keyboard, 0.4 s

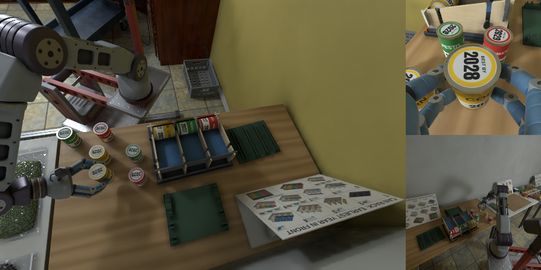R -276 667 167, 73 56 40, 48 0 -88, 44, tips 19 -30 146, 18 30 146, -18 30 146, -18 -30 146. Base. Camera 1561, 11 88 46, 99 -12 0

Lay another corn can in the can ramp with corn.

> r9 x15 ring 0 -1 0
